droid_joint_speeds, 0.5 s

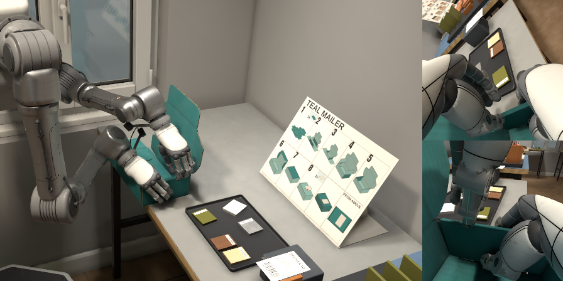R joints -2 12 -44 97 -48 -107 148, 448 -254 769, 54 -25 -80, -20 -97 17, 5, tips 16 33 133, 24 54 134, 7 54 134, -12 54 130. L joints 40 -2 -67 90 27 -62 -3, 474 -258 838, 20 -1 -98, -9 100 -3, 20, tips 16 -33 134, 25 -69 135, 6 -70 135, -11 -70 132. Torso joints 791. Base. Camera -361 -1423 1775, 55 67 -50, 80 -60 8

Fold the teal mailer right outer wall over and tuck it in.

[0.00, 0.00, 0.00, -0.01, 0.00, 0.01, 0.01, 1.00, -0.002, 0.003, -0.001, -0.001, -0.003, 0.001, -0.001, -0.004, 0.002, 0.000, 0.000, 0.000, 0.02, 0.01, -0.14, -0.08, -0.10, 0.16, 0.06, 0.79, 0.000, 0.002, 0.000, 0.000, -0.002, 0.001, 0.000, -0.001, 0.001, 0.000, 0.000, 0.000, 0.002, 0.000, 0.000, 0.000]
